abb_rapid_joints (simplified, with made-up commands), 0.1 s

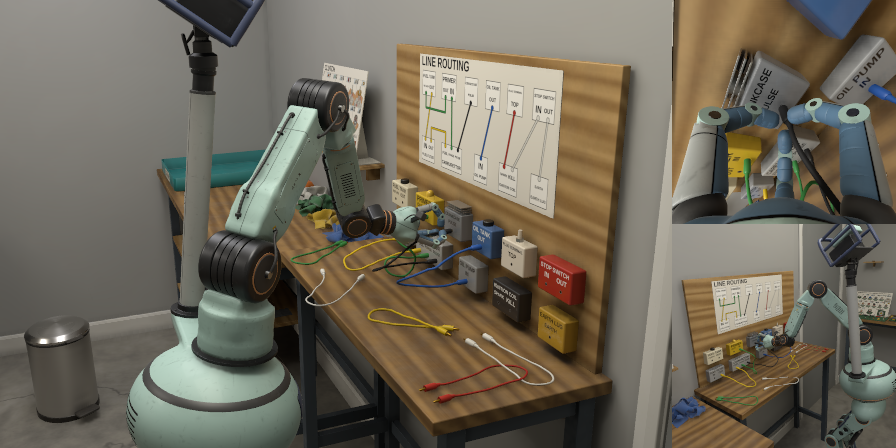R joints -40 32 117 -133 60 -22, 558 279 158, 97 -1 -25, -25 0 -97, 18, tips 0 -14 129, 16 4 131, -16 11 132. Torso joints 280. Base. Camera -280 -1251 714, 32 90 -29, 94 -34 -2
MoveAbsJ [-39.5,31.9,117.1,-132.9,60.3,-22.2], v10, fine, tool0;
g_MoveTo 17.6;
Set_thumb [0.0,-14.5,129.4];
Set_index [16.0,3.9,130.7];
Set_middle [-16.1,11.0,131.6];
Set_torso [280.1];
Set_base [0.0,0.0,0.0];

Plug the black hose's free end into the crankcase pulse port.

MoveAbsJ [-39.5,32.0,117.6,-133.7,60.9,-21.6], v40, fine, tool0;
g_MoveTo 22.0;
Set_thumb [0.0,-18.3,132.3];
Set_index [16.4,8.6,132.3];
Set_middle [-17.0,10.1,132.4];
Set_base [-0.1,0.1,0.0];
